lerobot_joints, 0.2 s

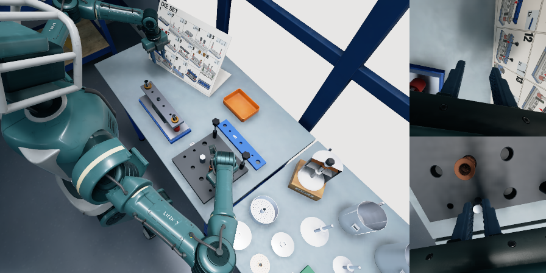R joints 106 85 -128 125 -103 70 -42, 322 -363 906, 1 1 -100, 99 -11 1, 14. L joints 98 45 -109 86 96 -77 -57, 520 264 968, 0 0 -100, 99 -11 0, 40. Torso joints 443. Base. Camera 74 -529 1808, 33 34 -88, 73 -68 1
{"right_j1.pos": 105.6, "right_j2.pos": 84.7, "right_j3.pos": -128.4, "right_j4.pos": 124.7, "right_j5.pos": -102.5, "right_j6.pos": 69.8, "right_j7.pos": -41.9, "right_grip.pos": 13, "left_j1.pos": 97.9, "left_j2.pos": 44.9, "left_j3.pos": -109.4, "left_j4.pos": 86.2, "left_j5.pos": 96.4, "left_j6.pos": -76.6, "left_j7.pos": -56.8, "left_grip.pos": 36, "t1.pos": 443.0, "forward.pos": 0.0, "left.pos": 0.0, "turn_left.pos": 0.0}

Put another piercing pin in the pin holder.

{"right_j1.pos": 107.3, "right_j2.pos": 86.0, "right_j3.pos": -126.4, "right_j4.pos": 125.8, "right_j5.pos": -100.8, "right_j6.pos": 73.1, "right_j7.pos": -42.6, "right_grip.pos": 0, "left_j1.pos": 97.9, "left_j2.pos": 44.9, "left_j3.pos": -109.4, "left_j4.pos": 86.3, "left_j5.pos": 96.4, "left_j6.pos": -76.5, "left_j7.pos": -56.8, "left_grip.pos": 36, "t1.pos": 443.0, "forward.pos": -0.1, "left.pos": -0.1, "turn_left.pos": 0.0}
